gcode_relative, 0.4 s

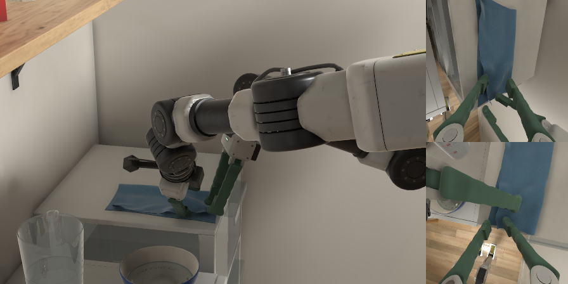R 580 -192 909, 30 18 -94, 33 -94 -8, 29. L 639 -195 915, 3 -67 -74, -15 -74 66, 44. Camera 351 1103 1582, 16 -91 -38, -98 -18 1

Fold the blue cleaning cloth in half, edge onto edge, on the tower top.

T1 G91 G1 X0.9 Y0.4 Z-6.3 A-5.0 B2.3 C4.4 S12.7
T2 G91 G1 X-0.1 Y0.0 Z0.0 A0.0 B0.0 C0.0 S44.4
